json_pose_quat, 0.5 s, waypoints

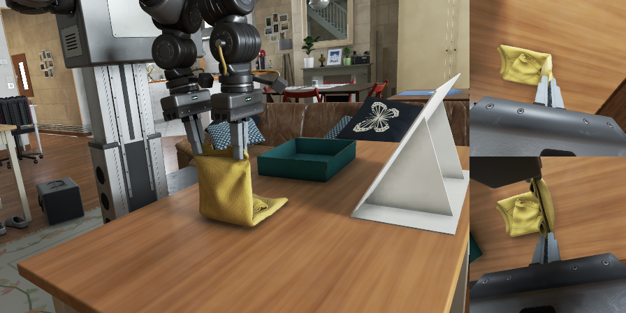R 403 -81 168, 17 4 -98, 19 -98 -1, 3. L 511 -60 167, -5 -1 -100, 18 -98 0, 4. Base. Camera 1032 -541 338, -72 65 -24, 68 73 -8
{"right": {"position": [0.403, -0.081, 0.168], "rotation": [0.011, -0.991, -0.095, -0.088], "gripper": 0.003}, "left": {"position": [0.511, -0.060, 0.167], "rotation": [0.001, 0.995, 0.092, -0.026], "gripper": 0.004}, "base": [0.000, 0.000, 0.000]}

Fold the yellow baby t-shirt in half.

{"right": {"position": [0.388, -0.014, 0.155], "rotation": [-0.014, -0.991, -0.098, -0.092], "gripper": 0.001}, "left": {"position": [0.499, 0.005, 0.153], "rotation": [0.025, 0.995, 0.091, -0.025], "gripper": 0.001}, "base": [0.000, 0.000, 0.001]}
